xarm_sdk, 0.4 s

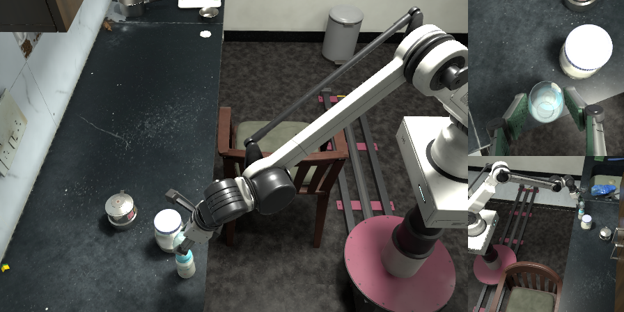R 852 324 991, 46 -11 -88, -24 -97 0, 45. Camera 711 832 1915, 1 -65 -76, -100 -2 0
arm.set_servo_cartesian([851.9, 324.1, 991.4, -179.9, -27.9, -13.7])
arm.set_gripper_position(305)

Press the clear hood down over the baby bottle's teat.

arm.set_servo_cartesian([850.1, 325.9, 981.1, -180.4, -28.0, -13.4])
arm.set_gripper_position(240)
